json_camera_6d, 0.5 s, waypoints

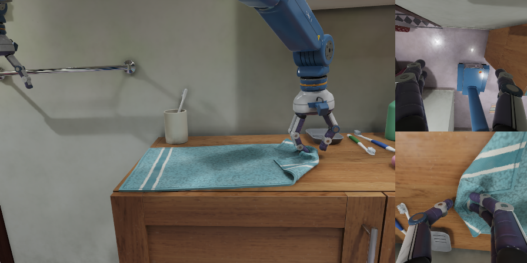R 295 37 714, 13 94 32, -99 11 8, 30, tips 0 -24 146, 12 23 147, -12 24 147. L -592 -144 865, 5 97 25, 99 -2 -11, 126, tips 0 75 145, 12 -74 147, -12 -74 147. Camera 267, -5 -97 -25
{"right": {"position": [0.295, 0.037, 0.714], "rotation": [-0.040, 0.328, -0.944, -0.990, 0.112, 0.081], "gripper": 0.030, "thumb": [0.000, -0.024, 0.146], "index": [0.012, 0.023, 0.147], "middle": [-0.012, 0.024, 0.147]}, "left": {"position": [-0.592, -0.144, 0.865], "rotation": [0.099, -0.250, 0.963, 0.994, -0.023, -0.109], "gripper": 0.126, "thumb": [0.000, 0.075, 0.145], "index": [0.012, -0.074, 0.147], "middle": [-0.012, -0.074, 0.147]}}

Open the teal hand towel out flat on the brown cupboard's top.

{"right": {"position": [0.284, 0.018, 0.709], "rotation": [-0.040, 0.328, -0.944, -0.991, 0.111, 0.081], "gripper": 0.030, "thumb": [0.000, -0.024, 0.146], "index": [0.012, 0.024, 0.147], "middle": [-0.012, 0.023, 0.147]}, "left": {"position": [-0.592, -0.144, 0.865], "rotation": [0.099, -0.250, 0.963, 0.994, -0.024, -0.109], "gripper": 0.126, "thumb": [0.000, 0.075, 0.145], "index": [0.012, -0.074, 0.147], "middle": [-0.012, -0.074, 0.147]}}
